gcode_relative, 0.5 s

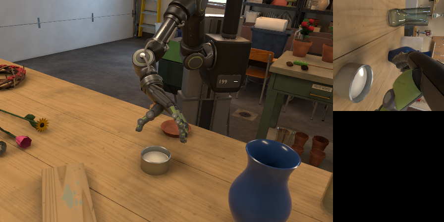R 504 -377 97, 56 -39 -73, 57 82 0, 83, tips 16 -13 107, 25 112 103, 7 113 108, -12 113 103, -32 108 83. Camera 1111 -537 471, -87 24 -44, 23 97 7

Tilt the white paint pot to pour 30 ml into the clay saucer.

G91 G1 X2.0 Y-1.7 Z-16.6
